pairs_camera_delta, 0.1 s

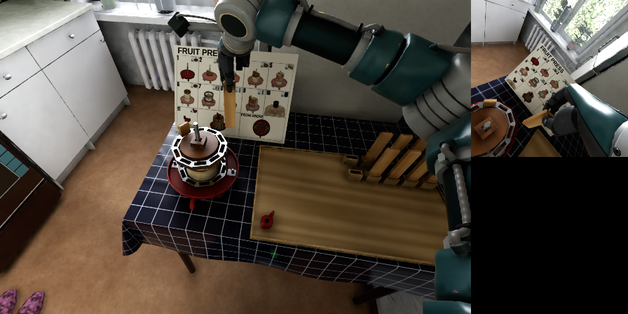R -17 -177 545, 0 64 77, -15 -76 63, 5, tips 15 37 124, 23 57 125, 5 56 125, -10 43 56, -22 42 51. Base. Camera 597, 0 -65 -76

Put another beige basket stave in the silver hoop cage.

position x=-55 y=-3 z=-6 rotation rx=+0.2 ry=-0.7 rz=-0.9 grip=-5 thumb thumb_x=+2 thumb_y=+20 thumb_z=-8 index index_x=-2 index_y=-9 index_z=-4 middle middle_x=+0 middle_y=-10 middle_z=-5 ring ring_x=+0 ring_y=-1 ring_z=+0 little little_x=+0 little_y=+0 little_z=+0
